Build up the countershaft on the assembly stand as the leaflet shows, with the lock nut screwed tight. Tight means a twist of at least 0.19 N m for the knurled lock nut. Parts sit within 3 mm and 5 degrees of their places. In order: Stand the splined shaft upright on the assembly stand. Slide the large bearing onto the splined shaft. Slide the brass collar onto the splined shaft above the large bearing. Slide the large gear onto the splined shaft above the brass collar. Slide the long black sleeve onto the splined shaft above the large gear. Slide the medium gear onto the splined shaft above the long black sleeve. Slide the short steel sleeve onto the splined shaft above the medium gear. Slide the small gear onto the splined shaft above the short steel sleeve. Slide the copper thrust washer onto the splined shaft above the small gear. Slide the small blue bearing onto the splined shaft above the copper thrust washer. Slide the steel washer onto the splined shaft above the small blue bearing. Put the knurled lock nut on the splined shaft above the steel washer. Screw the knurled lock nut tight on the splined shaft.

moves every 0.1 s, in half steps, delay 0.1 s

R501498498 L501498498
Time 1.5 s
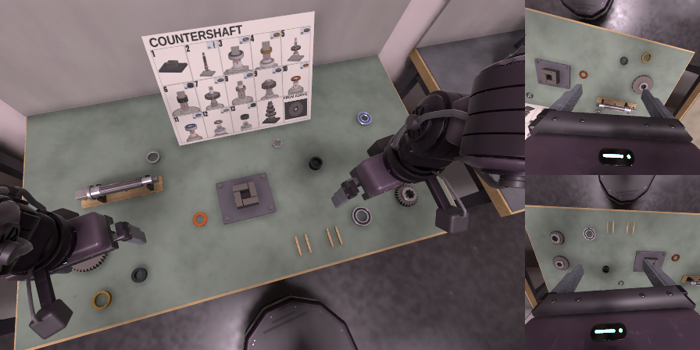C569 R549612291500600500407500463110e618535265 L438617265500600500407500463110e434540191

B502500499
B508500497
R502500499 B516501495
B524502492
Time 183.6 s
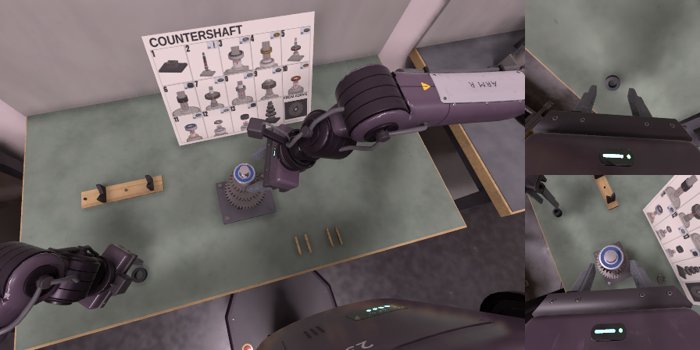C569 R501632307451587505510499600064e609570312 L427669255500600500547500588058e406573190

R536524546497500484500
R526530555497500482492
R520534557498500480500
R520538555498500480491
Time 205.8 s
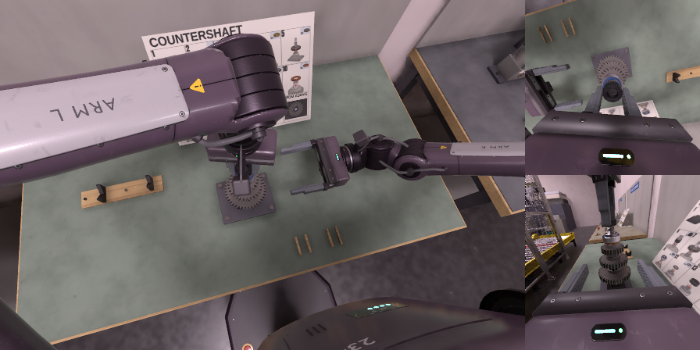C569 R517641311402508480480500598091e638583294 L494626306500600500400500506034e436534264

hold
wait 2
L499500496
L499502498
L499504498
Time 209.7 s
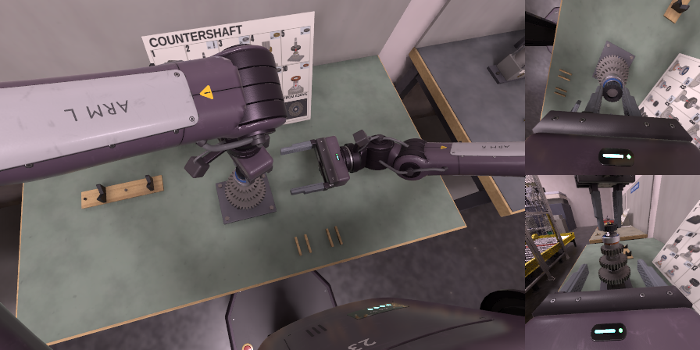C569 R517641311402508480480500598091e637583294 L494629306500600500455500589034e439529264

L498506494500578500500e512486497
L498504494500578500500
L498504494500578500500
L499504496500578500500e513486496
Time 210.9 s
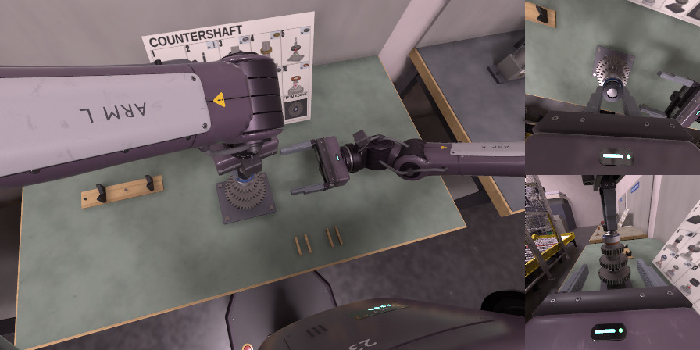C569 R517641311402508480480500598091e637583294 L494629306500600500596500527034e447520260

L498506494500578500500e501504502
L498504494499578498500e493510506
L499504496499578498500
L499504496499578498500e502502506
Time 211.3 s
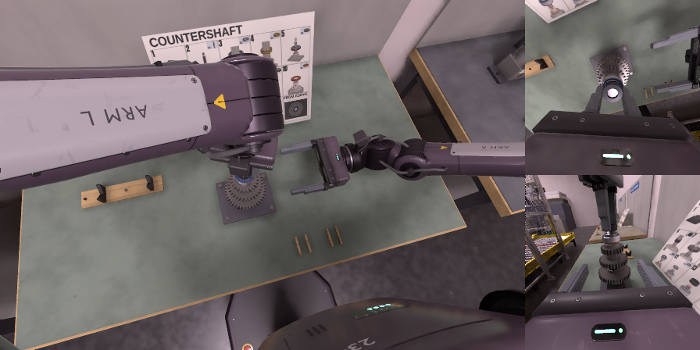C569 R517641311402508480480500598091e638583294 L494629306500600500595500469034e447519260

L498504494500578500500e497506505
L498504494500578500500
L498504494499576498500e499506502
L498504494499576498500
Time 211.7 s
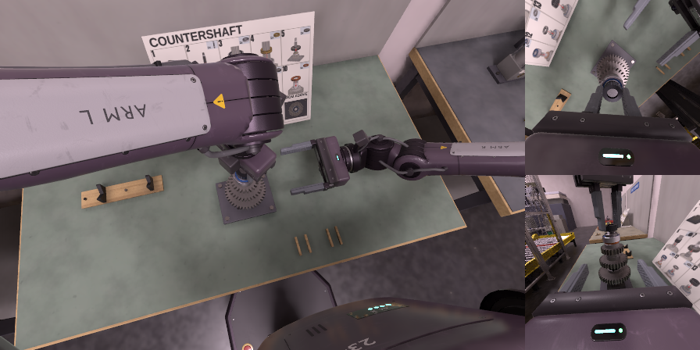C569 R517641311402508480480500598091e638583294 L494629307500600501562500421034e447520260

L498504494500578500500
L499502496500580500500e502504506
L499502496500578500500e495510510
L499504496498578501500
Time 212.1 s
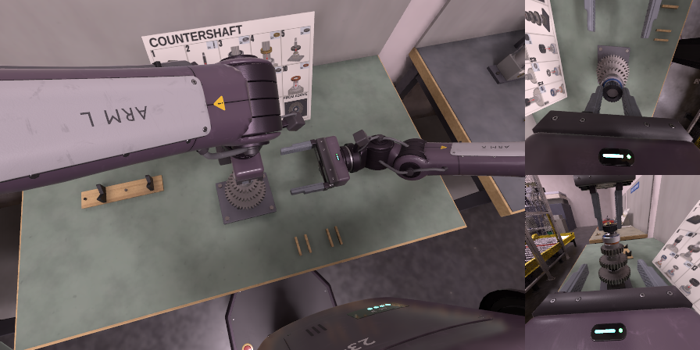C569 R517641311402508480480500598091e637583294 L494629307500600501508501400034e447519260

L500504494500578500500e504504505
L502502493500576500500
L500504494498576501500
L499504496498574501500
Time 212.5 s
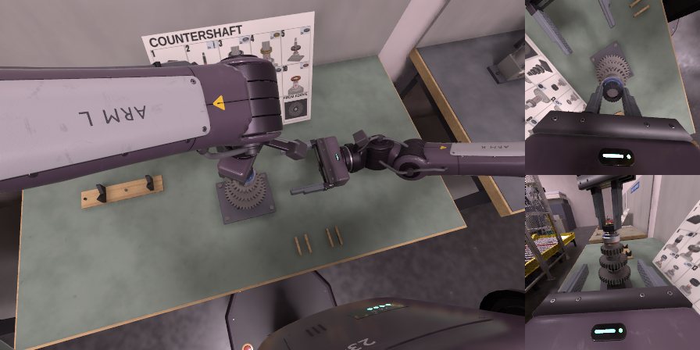C569 R517641311402508480480500598091e637583294 L494629306500600501451500413034e448518259

L498504494500560500500
L500504494500544500500
L500504494500524500500
L499504496
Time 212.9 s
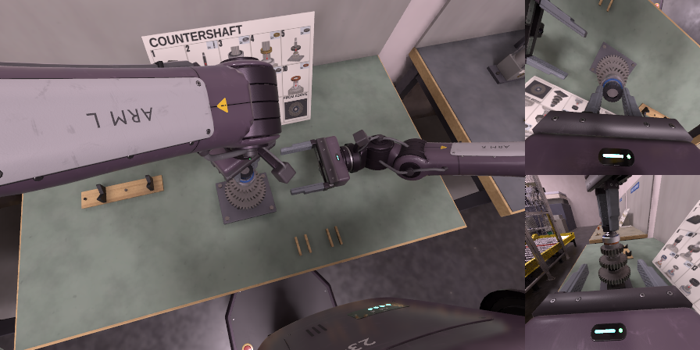C569 R517641311402508480480500598091e637583294 L494629306500600501421500439034e450516258

hold
hold
L499500496
L499498496498500501514
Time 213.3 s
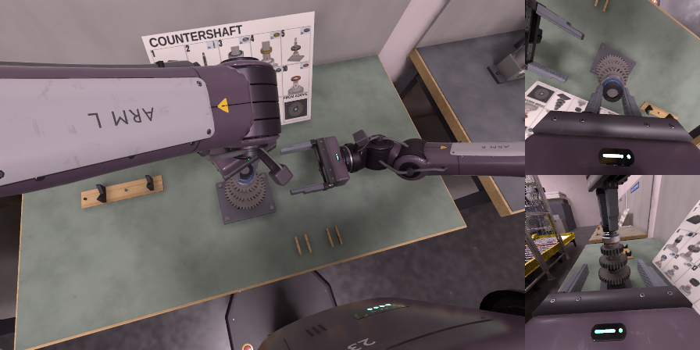C569 R517641311402508480480500598091e637583294 L494629306500600500420500440034e450516258

L499496496498500501513
hold
hold
L499500496500498500500
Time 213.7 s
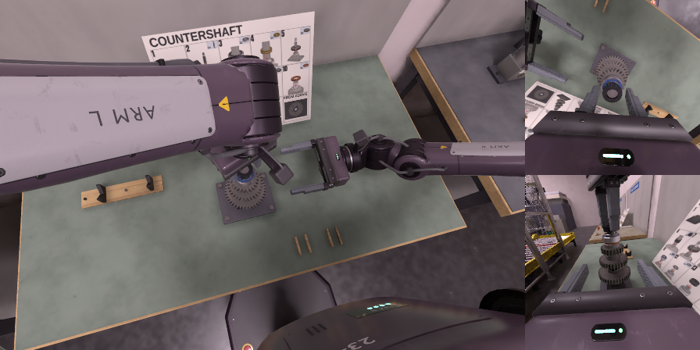C569 R517641311402508480480500598091e638583294 L494628306500600500420500440048e450516258

L498500499500484500500
L498500499500466500500
L499500496502438499500
L499500496502414499500
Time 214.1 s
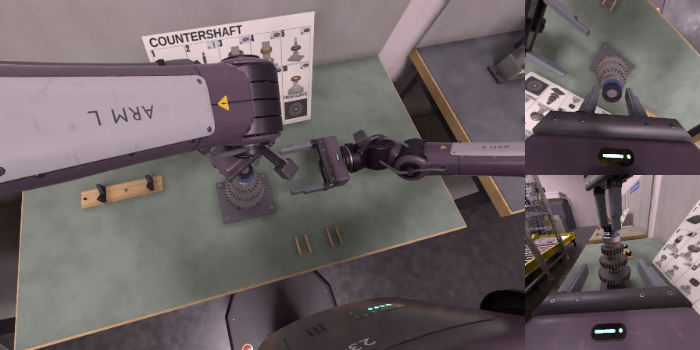C569 R517641311402508480480500598091e637583294 L494629306500600500439500421047e448518259

L497500497500404500500
L497498497499402498500
L499498496500402500500
L498500499500402500500
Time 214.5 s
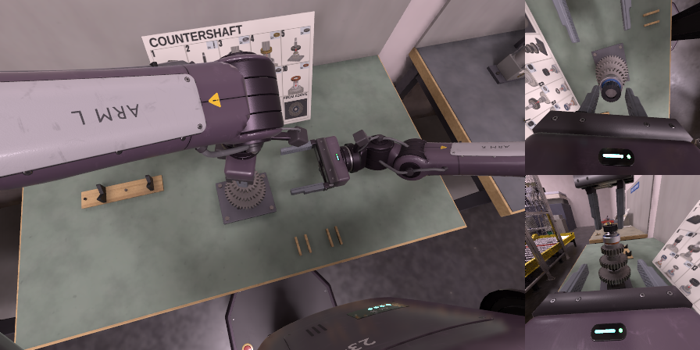C569 R517641311402508480480500598091e637583294 L494629306500600500509500400047e443523261

L498500499500402500500
L497500497500400500500e490518507
L499500496500402500500
L499498496500402500500
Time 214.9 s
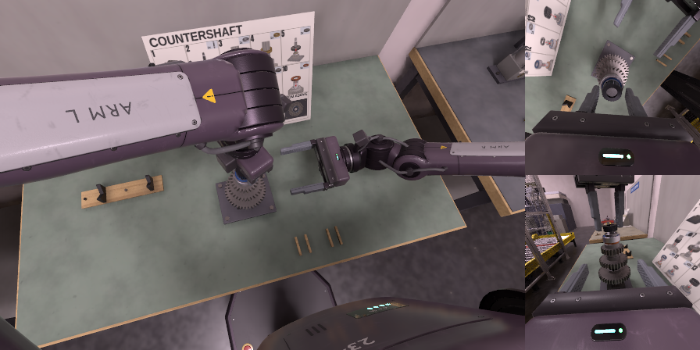C569 R517641311402508480480500598091e638583294 L494629306500600500575500434047e440527262

L499498498500402500500
L499500498500402500500
L499500496500402500500e494516508
L501498496500402500500
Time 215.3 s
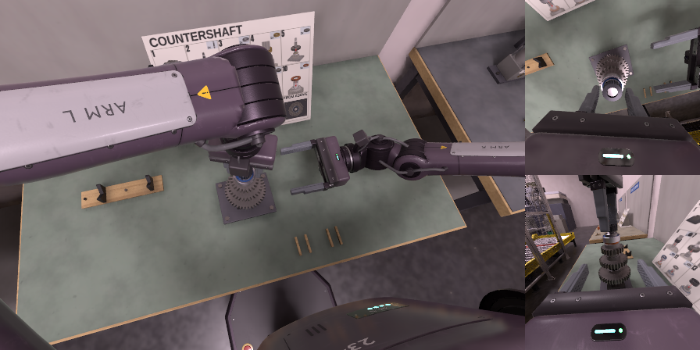C569 R517641311402508480480500598091e638583294 L493629306500600500600500504047e438532264

L501498496500402500500
L499500496500402500500
L499500496500402500500e495516506
L499500498500400500500e504496501
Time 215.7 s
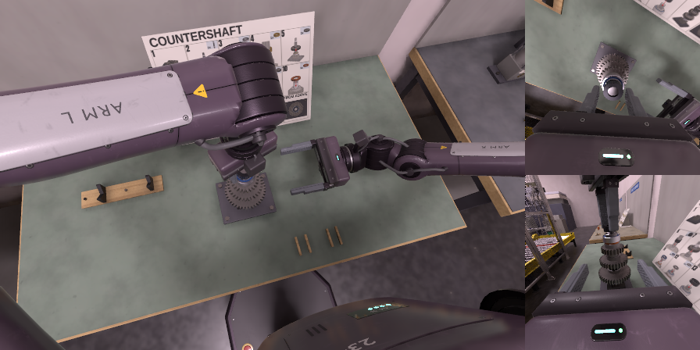C569 R517641311402508480480500598091e638583294 L494629306500600500570500571047e436536265

L498498499500400500500
L499498498500402500500e499506504
L499500498500402500500e507494502
L498500499500402500500e506494500
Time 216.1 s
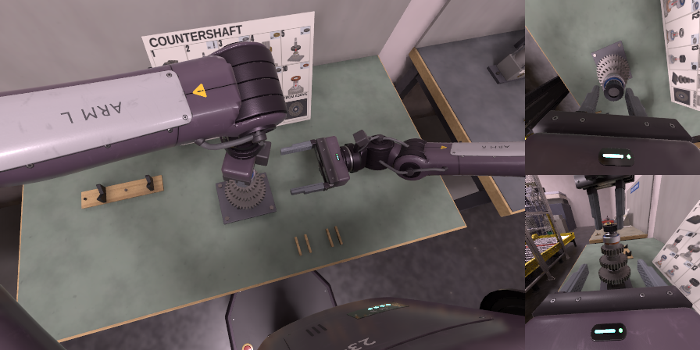C569 R517641311402508480480500598091e637583294 L494629306500600500502500600047e436535265

L499498496500402500500
L499496496500402500500e502500501
L498498499500402500500e504496501
L498498499500400500500
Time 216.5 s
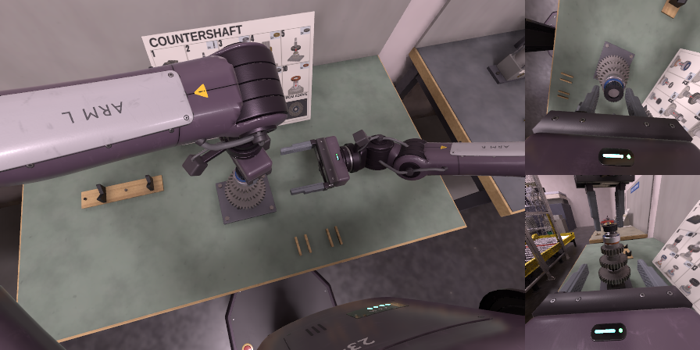C569 R517641311402508480480500598091e638583294 L494629306500600500433500574047e436535265

L499498498500400500500e502500501
L497500497500406500500e504492499
L499500496500430500500
L501498498499454498500
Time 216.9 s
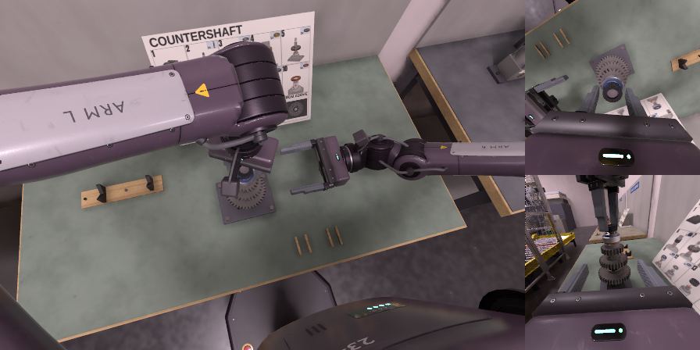C569 R517641311402508480480500598091e638583294 L494629306500600500401500516047e436535265

L499498498499478498500
L497500497500494500500
hold
hold
L499500498500500500460
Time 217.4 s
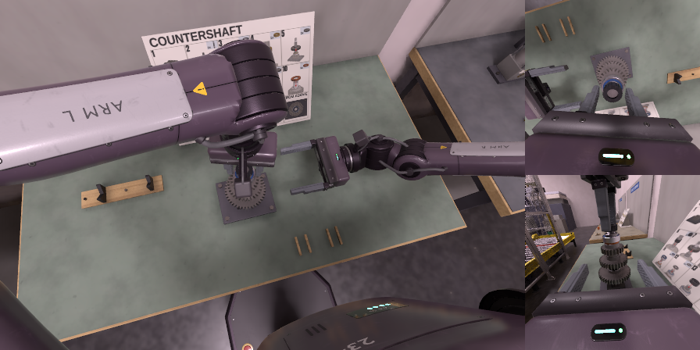C569 R517641311402508480480500598091e638583294 L494629306500600500400500506047e436536265

L499500498500500500460
L499498496500500500460
L499498496
L499498496502500499460
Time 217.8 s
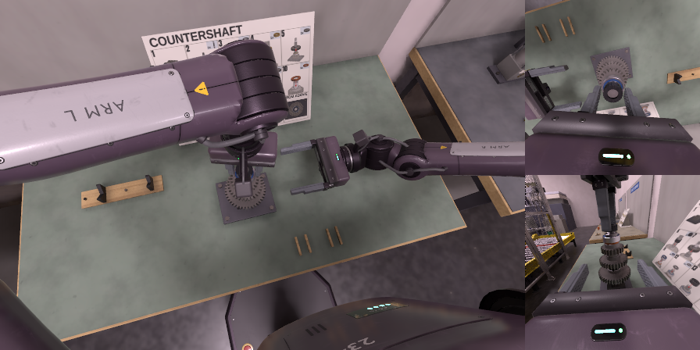C569 R517641311402508480480500598091e638583294 L494629306500600499400500506035e436536266

L499500498502500499490
L499500498500504500490
L499500496500516500490
L499502496500534500500
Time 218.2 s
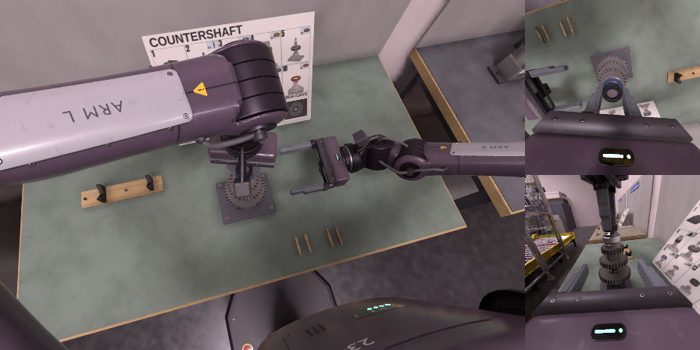C569 R517641311402508480480500598091e638583294 L494629306500600500401500511035e436536265

L499502496500562500500e508486498
L499502496500588500500
L499502496500600500500
L499502496500600500500e512482497
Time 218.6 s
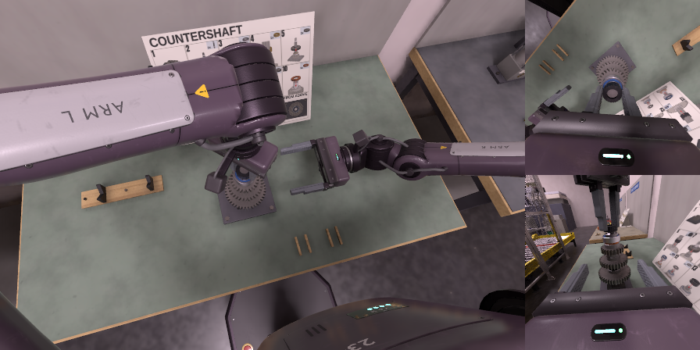C569 R517641311402508480480500598091e637583294 L494629306500600500424500565035e437533264

L501502496500600500500
L501502496500602500500e515480496
L501500496500602500500
L501500496500602500500
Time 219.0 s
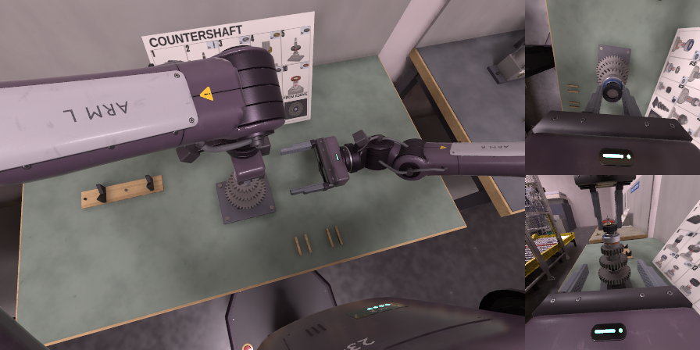C569 R517641311402508480480500598091e637583294 L494629306500600500491500600035e440528263

L499500496500600500500e515480496
L498500494500600500500
L500500494500600500500
L501500496500600500500e522480496
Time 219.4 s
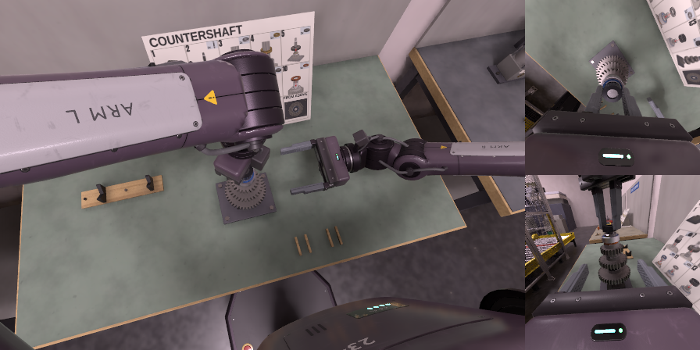C569 R517641311402508480480500598091e637583294 L494629306500600501563499578035e442524261

L499500496498602501500
L499500496498600501500
L498500494500600500500
L496500495500600500500e506496498
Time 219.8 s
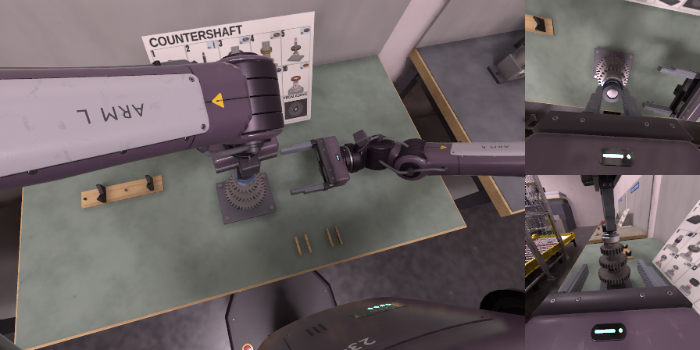C569 R517641311402508480480500598091e637583294 L494629306500600501599500512035e447519260

L496500495500600500500
L497500497498600501500e499504504
L499500496498602501500
L499500496500600500500e500506506
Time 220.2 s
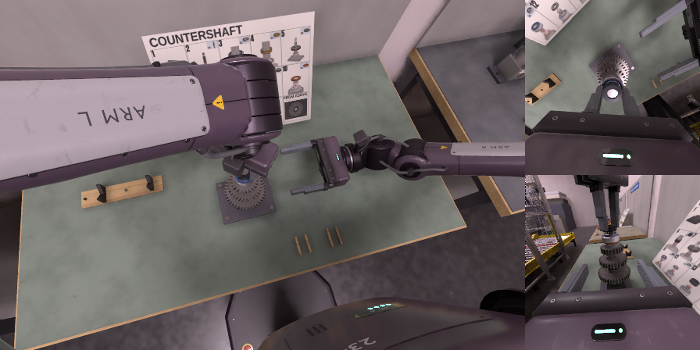C569 R517641311402508480480500598091e638583294 L494629307500600501579500439035e447519259

L498500494500600500500
L498500494500600500500e501504504
L499500496500600500500
L499502496498600501500e500506506
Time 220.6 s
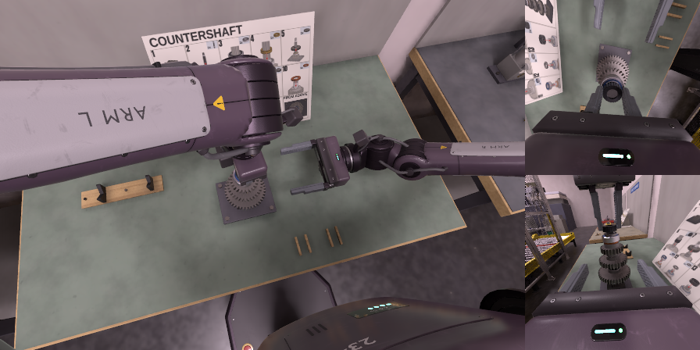C569 R517641311402508480480500598091e638583294 L494629306500600501515501401035e447519259

L499500496498600501500
L496500495500600500500e501502504
L496500495500600500500e499504504
L498500494498596501500
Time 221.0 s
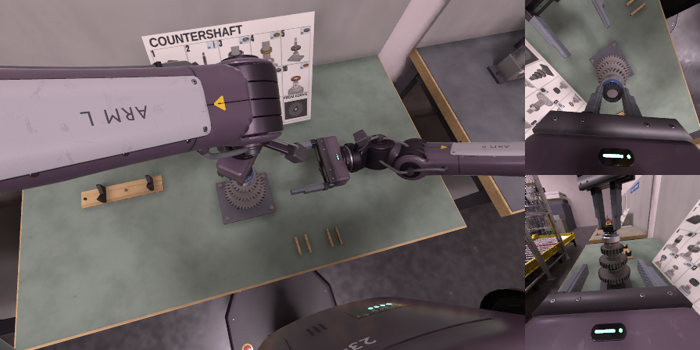C569 R517641311402508480480500598091e637583294 L494629306500600501442501418035e447519259

L499500496498574501500
L499500496500548500500
L499500496500522500500
L499500496500506500500
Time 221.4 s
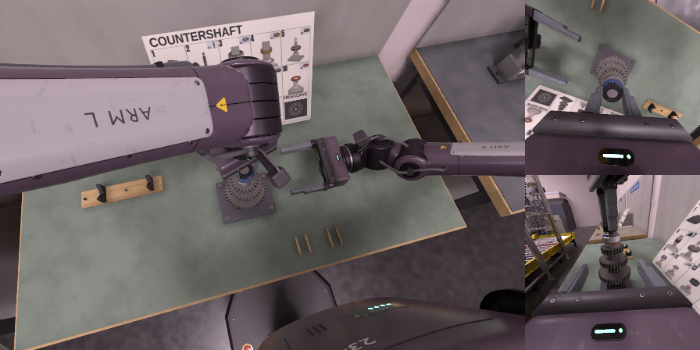C569 R517641311402508480480500598091e637583294 L494629306500600500415500447035e449517259

hold
hold
L499500498500500500514
L499500498500500500513
hold
